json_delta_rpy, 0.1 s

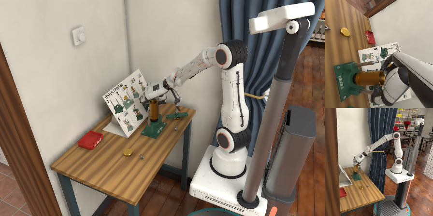R 584 -259 1038, 25 -43 -87, 87 50 0, 26, tips 24 33 155, 24 100 157, 9 62 92, -14 58 82, -31 59 74. Base. Camera -30 911 1889, 36 -75 -55, -90 -43 0

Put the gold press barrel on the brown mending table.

{"arm": {"position": {"x": -0.2, "y": -0.1, "z": 3.7}, "grip": 0.09, "middle": {"middle_x": -0.1, "middle_y": 1.2, "middle_z": -1.0}}}
